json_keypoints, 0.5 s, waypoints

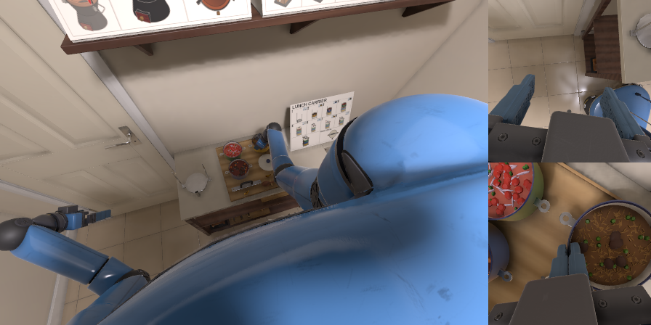R 579 -402 69, 31 19 -93, 49 -87 -1, 5. L 503 394 278, 37 -20 -91, -48 -88 0, 94. Base. Camera 90 -34 935, 43 -24 -87, -49 -87 0
{"right": {"points": [542.4, -423.8, 181.0, 572.9, -390.5, 69.1, 585.3, -412.7, 68.8]}, "left": {"points": [458.0, 418.1, 386.4, 475.5, 343.6, 277.8, 530.0, 443.8, 277.7]}, "base": [0.0, 0.0, 0.000]}

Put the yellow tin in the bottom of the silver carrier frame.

{"right": {"points": [533.6, -277.5, 310.6, 566.0, -247.1, 198.7, 576.0, -264.8, 198.6]}, "left": {"points": [457.2, 418.7, 386.6, 474.8, 344.2, 278.0, 529.3, 444.3, 278.0]}, "base": [0.0, -0.1, 0.000]}
